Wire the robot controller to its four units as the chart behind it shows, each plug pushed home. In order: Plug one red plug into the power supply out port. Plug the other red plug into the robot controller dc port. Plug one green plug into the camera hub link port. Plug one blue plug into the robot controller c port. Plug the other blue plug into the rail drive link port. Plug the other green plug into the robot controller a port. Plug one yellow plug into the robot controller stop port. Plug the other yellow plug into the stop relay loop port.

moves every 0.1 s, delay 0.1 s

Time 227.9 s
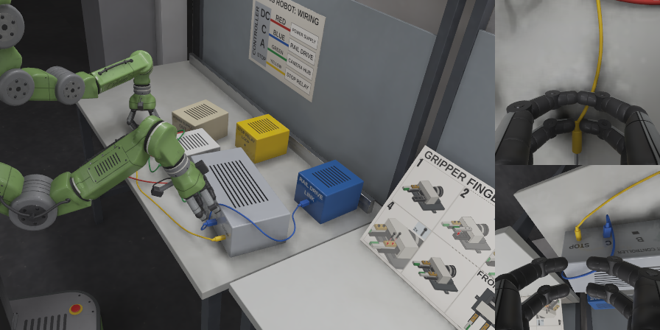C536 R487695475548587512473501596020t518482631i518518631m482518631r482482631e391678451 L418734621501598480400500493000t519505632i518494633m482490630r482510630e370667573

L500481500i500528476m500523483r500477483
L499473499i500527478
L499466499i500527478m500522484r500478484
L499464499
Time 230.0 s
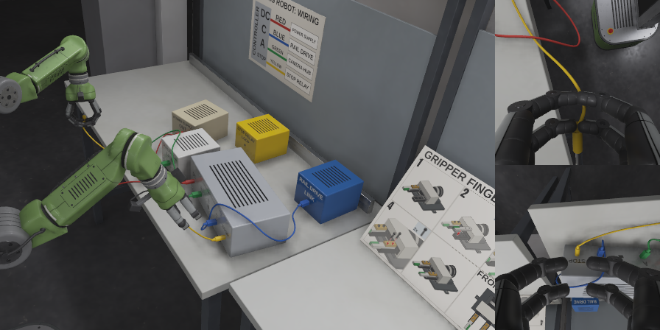C536 R473695466544587524450501586020t518482631i518518631m482518631r482482631e386678417 L370714591506598481405500468000t519504631i518495632m482492629r482508629e334658530

B484477521
B491488511
hold
hold
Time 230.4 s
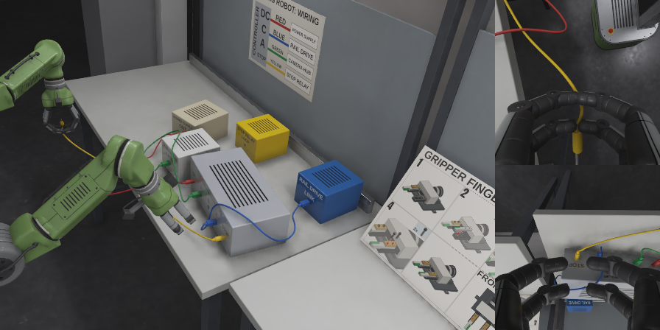C536 R470695463542587527445501584020t518482631i518518631m482518631r482482631e386678412 L361714582507598482407500463000t519504631i518495632m482492629r482508629e329658522

hold
hold
hold
hold
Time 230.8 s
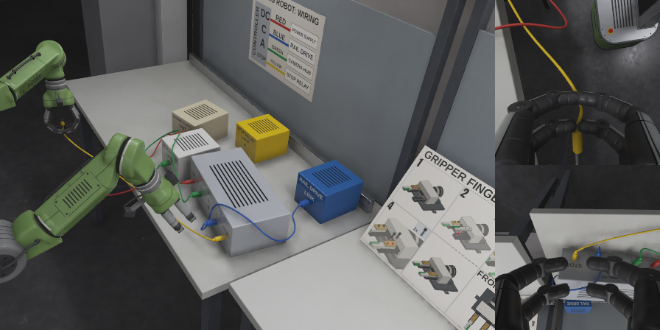C536 R470696465542587526445502584020t518482631i518518631m482518631r482482631e386678412 L361715583507598481407500463000t519504631i518495632m482492629r482508629e329658522

hold
hold
hold
L499504497501500501500
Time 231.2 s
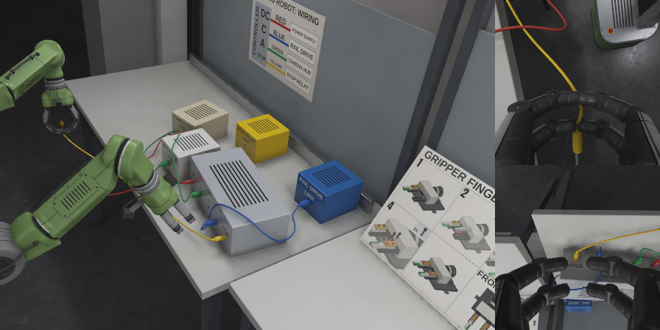C536 R470695464542587526445501584020t518482631i518518631m482518631r482482631e386678412 L361714583507598481407500463000t519504631i518495632m482492629r482508629e329658522

L497509492502501502500
L496517485503502503500
L495525480504503505500
L494532476504504507500
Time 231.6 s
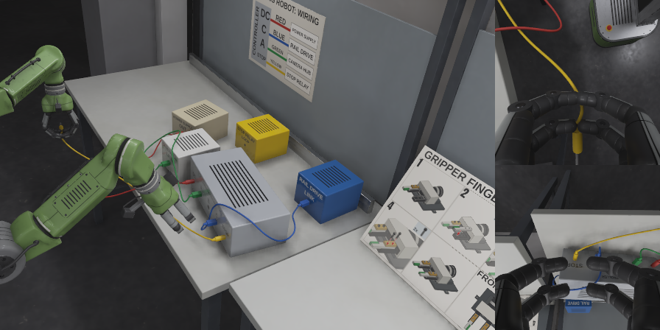C536 R470695464542587526445501584020t518482631i518518631m482518631r482482631e386678412 L360721579503599484406497465000t519504631i518495632m482492629r482508629e328663516

L494536472505504507500
L495535468505505507500
L497532464504505506500
L500526459502506505500
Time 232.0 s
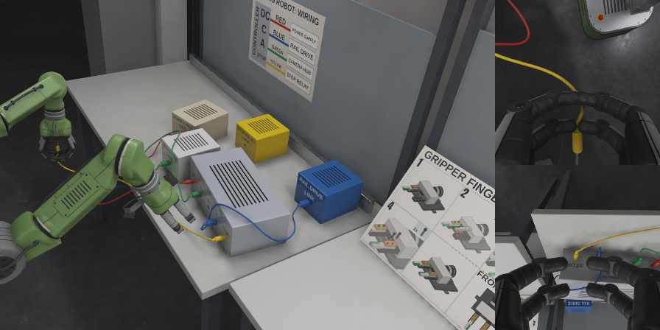C536 R470695464542587526445501584020t518482631i518518631m482518631r482482631e386678412 L358734568493599491405490471000t519504631i518495632m482492629r482508629e326670506

L503520456501506504500
L507514455499506502500
L510510454498507501500
L513506454498508500500
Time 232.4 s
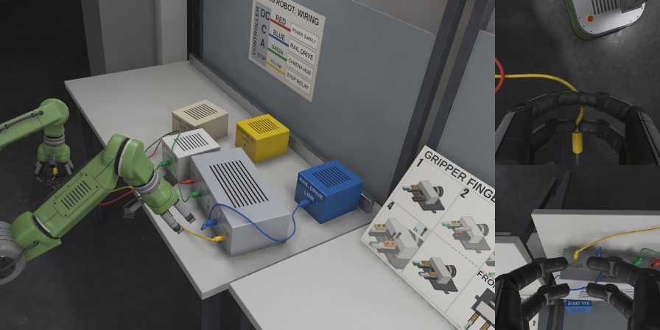C536 R470695464542587526445501584020t518482631i518518631m482518631r482482631e386678412 L359744550486599493403485479000t519504631i518495632m482492629r482508629e321674493

L516503455498508500500
L519499457498508499500
L522496459497509499500e496499495
L524494461497510499500e500500499
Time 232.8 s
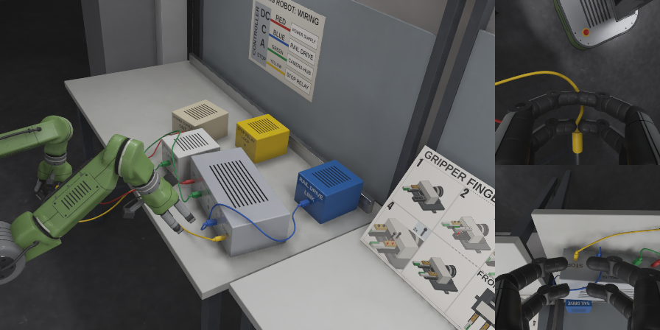C536 R470695464542587526445501584020t518482631i518518631m482518631r482482631e386678412 L366745530485599494402484492000t519504631i518495632m482492629r482508629e316673486

L527491463498510498500
L528487465498510497500
L528484468498511496500
L528481471499512495500
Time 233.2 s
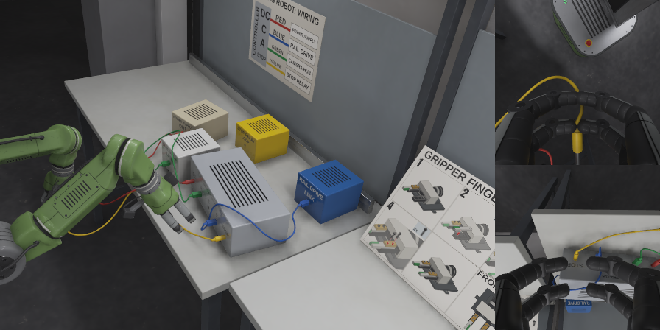C536 R470695464542587526445501584020t518482631i518518631m482518631r482482631e386678412 L377742514486599494401486507000t519504631i518495632m482492629r482508629e317673485

L528478473500512494500
L528476476501512493500
L527475479502512492500
L527473481502512492500
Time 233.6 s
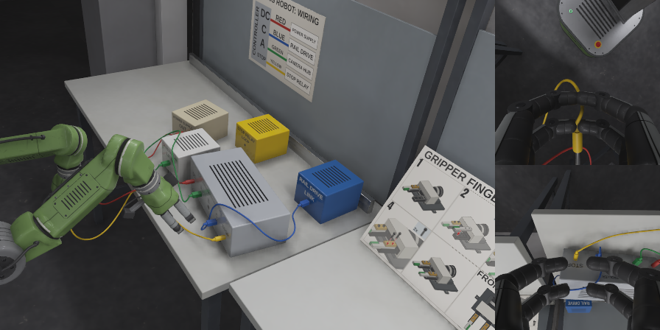C536 R470695464542587526445501584020t518482631i518518631m482518631r482482631e386678412 L390733502493600498403494525000t519504631i518495632m482492629r482508629e320670485

L527472482502513492500
L527472483502513492500
L526472484503513492500
L526471486503513492500
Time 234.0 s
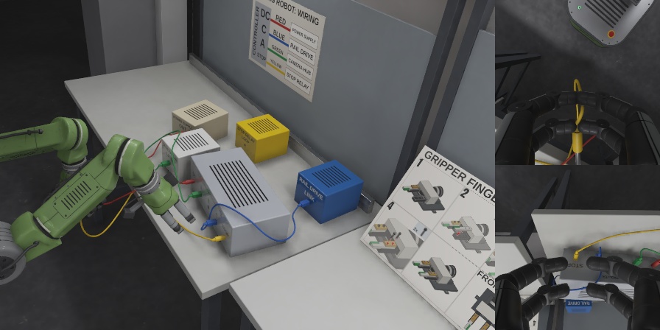C536 R470695464542587526445501584020t518482631i518518631m482518631r482482631e386678412 L404719493506600503411504546000t519504631i518495632m482492629r482508629e325668485

L526470488502514493500
L526469490502514493500
L525469491502514493500
L525469492502514493500
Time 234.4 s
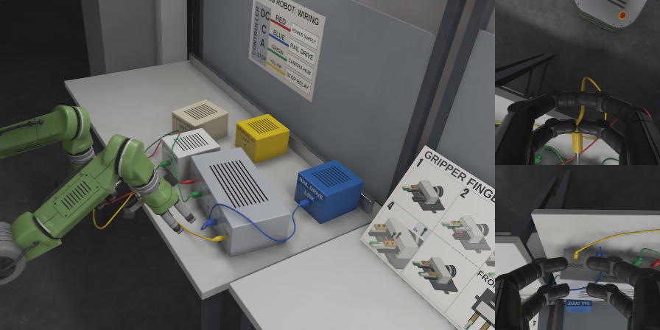C536 R470695464542587526445501584020t518482631i518518631m482518631r482482631e386678412 L415708489516599504422510562000t519504631i518495632m482492629r482508629e330666485

L524469493502514493500
Re500499500 L522471494503513493500e517498499
L519475495503511494500
L513482496502508496500
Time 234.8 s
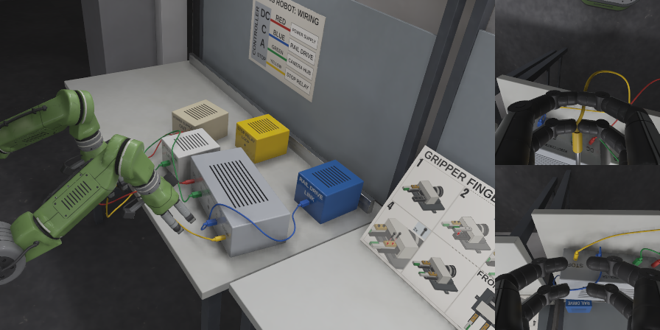C536 R470696464542587526445501584020t518482631i518518631m482518631r482482631e386678412 L428693486528596503440515578000t519504631i518495632m482492629r482508629e340663484

L507490498501504497500
L502495499500502498500
hold
L499499500
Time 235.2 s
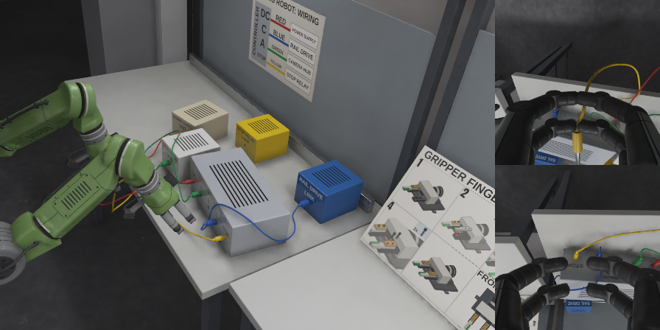C536 R470696464542587526445501584020t518482631i518518631m482518631r482482631e386678412 L431690485531595503445516582000t519504631i518495632m482492629r482508629e341663484

hold
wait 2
L498500500
hold
hold
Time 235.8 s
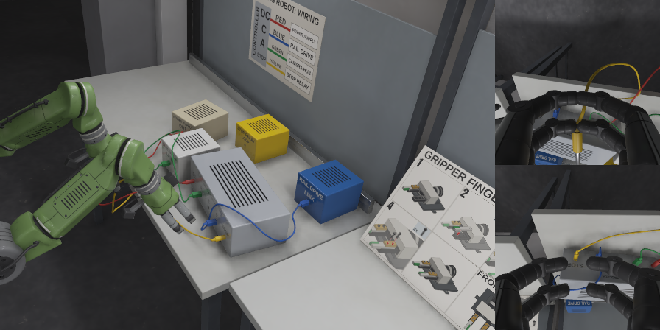C536 R470696464542587526445501584020t518482631i518518631m482518631r482482631e386678412 L431690485532595503445516582000t519504631i518495632m482492629r482508629e341663484

hold
B502501500
B509503500
B519506500
B529509500
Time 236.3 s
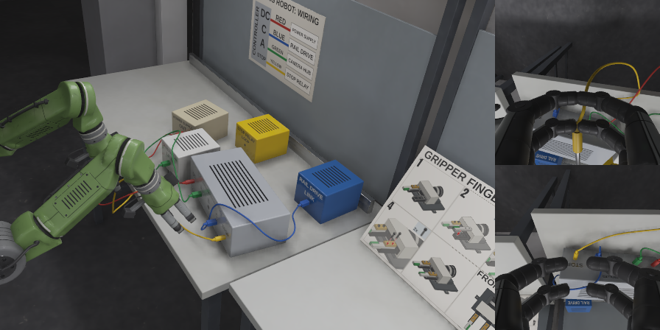C536 R471695465542587527445501584020t518482631i518518631m482518631r482482631e389678415 L432689486532595503445516582000t519504631i518495632m482492629r482508629e344663487

B538512500
B545514500
L501501503 B549515500
B552516500
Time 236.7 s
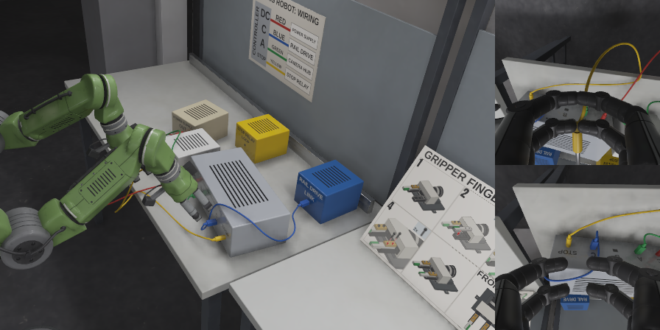C536 R484695480542587526445501584020t518482631i518518631m482518631r482482631e402678430 L445690501532595503445516582000t519504631i518495632m482492629r482508629e357663502

B552517500
B551517500
B548515500
B543513500
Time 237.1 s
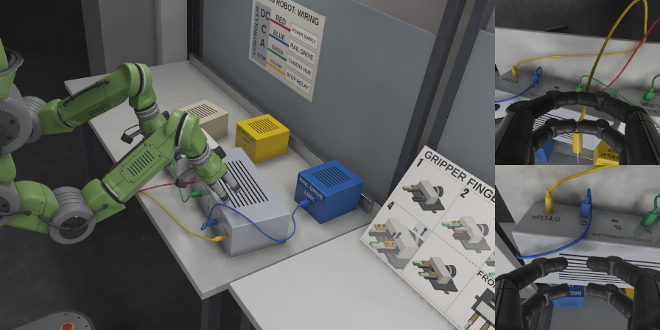C536 R498696496542587526445501584020t518482631i518518631m482518631r482482631e414678444 L459690517532595503445516582000t519504631i518495632m482492629r482508629e368663516

B536511500
B528509500
B518506500
B508503500
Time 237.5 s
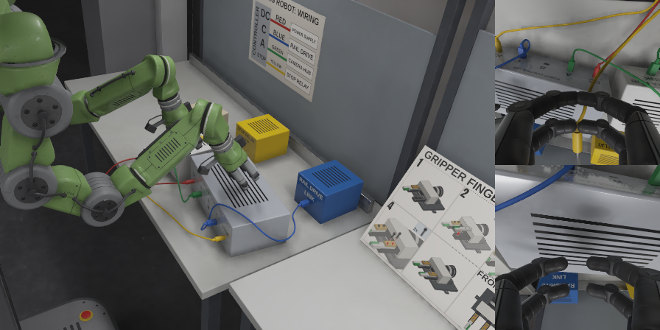C536 R510696509542587526445501584020t518482631i518518631m482518631r482482631e425678457 L470690531532595502445516582000t519504631i518495632m482492629r482508629e380663529

hold
B500500500
B501500500
B502500500
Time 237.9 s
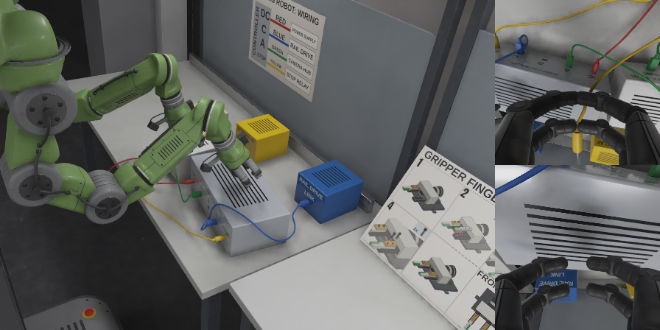C536 R510695510542587526445501584020t518482631i518518631m482518631r482482631e426678458 L470689531532595503445516582000t519504631i518495632m482492629r482508629e381663531

B503501500
B504501500
B504501500
B504501500
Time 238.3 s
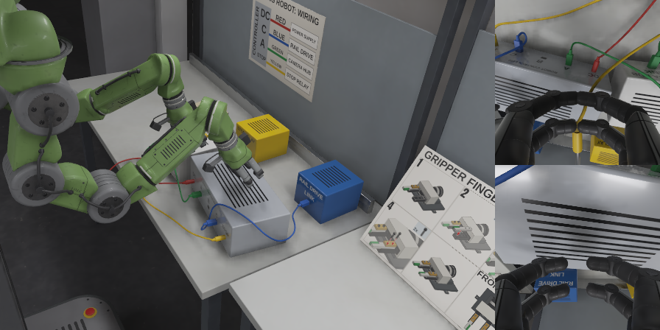C536 R512696512542587526445501584020t518482631i518518631m482518631r482482631e427678460 L472690533531595503445516582000t519504631i518495632m482492629r482508629e382663532

B504502500
B505502500
B506502500
B507502500
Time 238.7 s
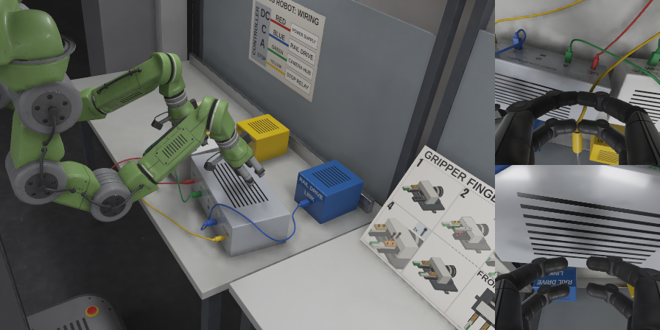C536 R513695513542587526445501584020t518482631i518518631m482518631r482482631e428678461 L473690534532595503445516582000t519504631i518495632m482492629r482508629e383663533

B507502500
B507502500
B507502500
B508503499
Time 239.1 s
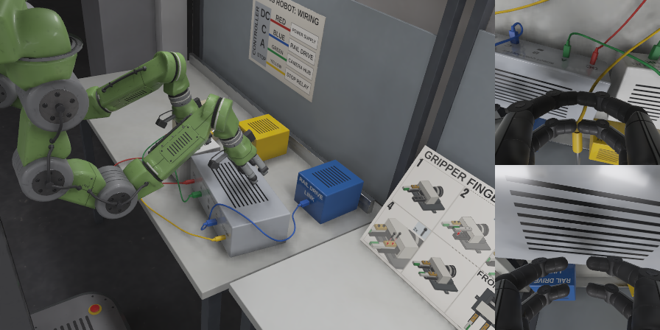C536 R515696516542587526445501584020t518482631i518518631m482518631r482482631e431678463 L475690537532595503445516582000t519504631i518495632m482492629r482508629e386663536

B509503500
B509503500
B509503500
B509503500
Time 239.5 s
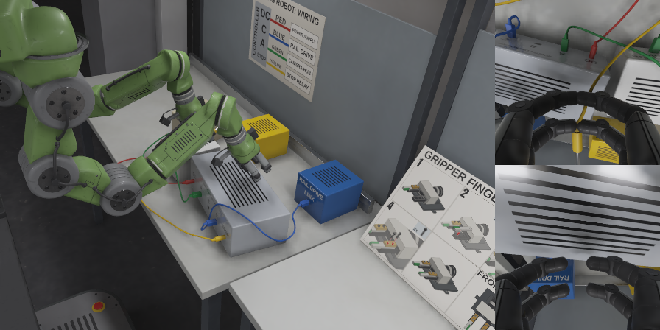C536 R517695518542587526445501584020t518482631i518518631m482518631r482482631e433678466 L478690540532595503445516582000t519504631i518495632m482492629r482508629e388663539

B509503500
B510503500
B510503500
B510503500
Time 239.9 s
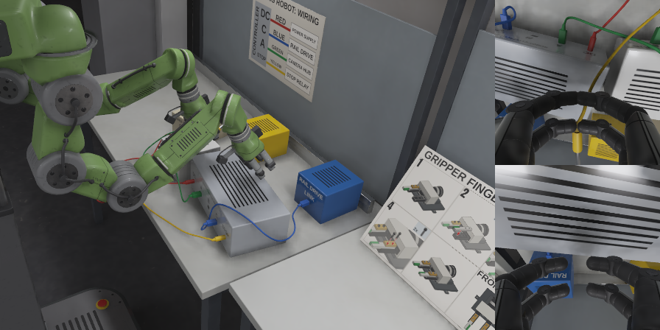C536 R521695522542587526445501584020t518482631i518518631m482518631r482482631e437678471 L481690543532595503445516582000t519504631i518495632m482492629r482508629e392663543

B510503500
L499499500 B511503500
B511503500
B510504500
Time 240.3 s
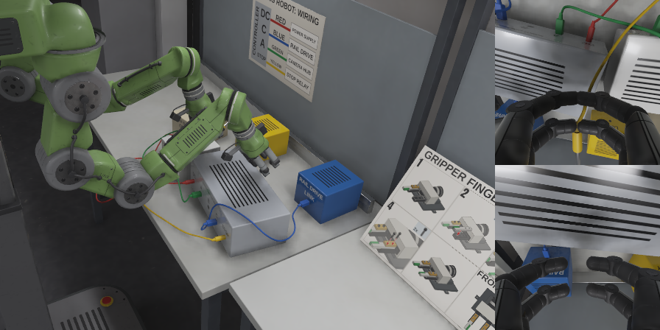C536 R524695526542587526445501584020t518482631i518518631m482518631r482482631e440678474 L484690547532595503445516582000t519504631i518495632m482492629r482508629e395663546

B510504500
B510503500
B510503500
B510503500
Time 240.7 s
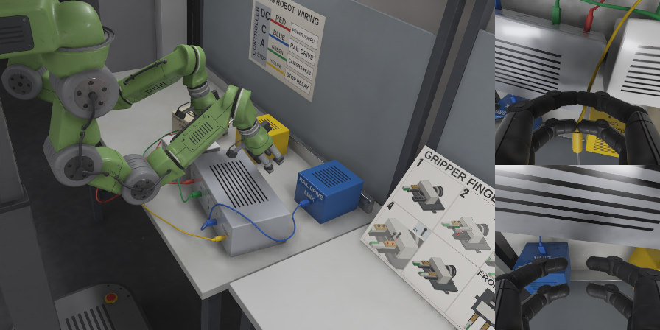C536 R527695529542587526445501584020t518482631i518518631m482518631r482482631e442678477 L487690550532595503445516582000t519504631i518495632m482492629r482508629e397663549

B510503500
B510503500
B509503500
B509503500
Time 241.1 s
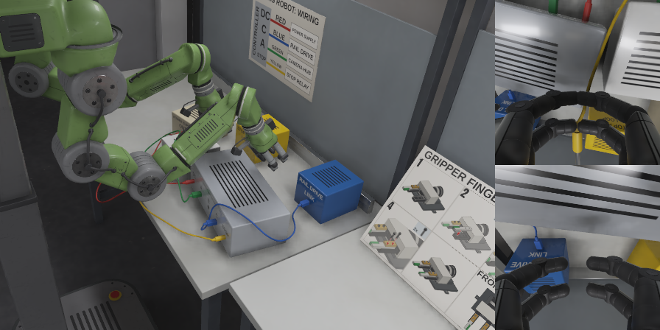C536 R530696532542587526445501584020t518482631i518518631m482518631r482482631e445678480 L490690554532595503445516582000t519504631i518495632m482492629r482508629e400663553

B509503500
B509503500
B508502500
B508502500
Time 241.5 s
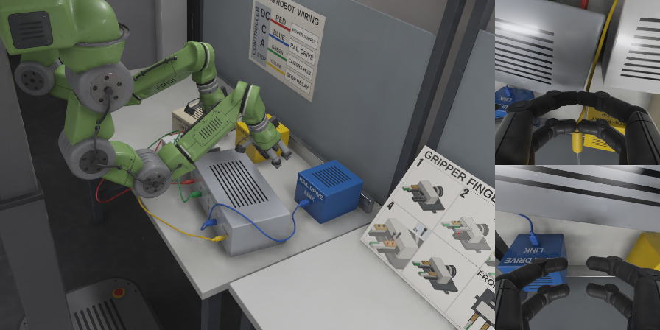C536 R532695535542587526445501584020t518482631i518518631m482518631r482482631e448678484 L493690557532595503445516582000t519504631i518495632m482492629r482508629e403663556

B507502500
B507502500
B506502500
B506502500
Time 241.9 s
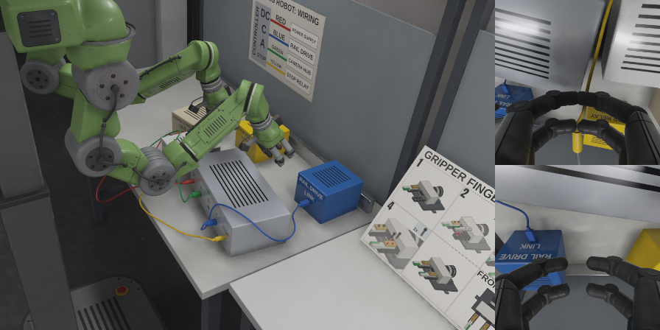C536 R535695538542587526445501584020t518482631i518518631m482518631r482482631e451678487 L495690559532595503445516582000t519504631i518495632m482492629r482508629e406663559

B506502500
B505502500
B504502500
B504501500
